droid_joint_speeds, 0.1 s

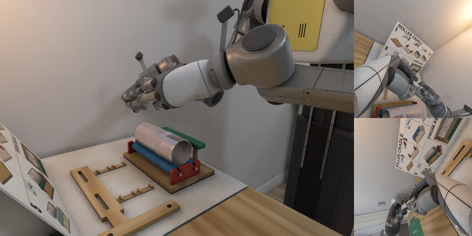R joints 19 18 -28 112 69 -46 90, 566 71 257, -20 95 23, 77 30 -56, 3, tips 17 40 134, 25 59 135, 6 59 135, -11 46 60. L joints 17 59 -46 132 6 -35 147, 553 126 274, 24 -94 -24, -89 -31 33, 15, tips 16 -34 134, 25 -62 135, 7 -68 135, -11 -43 71. Torso joints 821. Base. Camera 633 617 351, -25 -93 -28, -97 26 1

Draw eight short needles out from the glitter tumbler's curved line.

[0.00, 0.00, 0.00, 0.00, 0.00, 0.00, 0.00, 1.00, 0.000, 0.000, 0.000, 0.000, 0.000, 0.000, 0.000, 0.000, 0.000, 0.000, 0.000, 0.000, -0.01, 0.00, 0.00, 0.01, -0.01, 0.00, 0.00, 0.84, 0.000, 0.000, 0.000, 0.000, 0.000, 0.000, 0.000, 0.000, 0.000, 0.000, 0.000, 0.000, 0.000, 0.000, 0.000, 0.00]
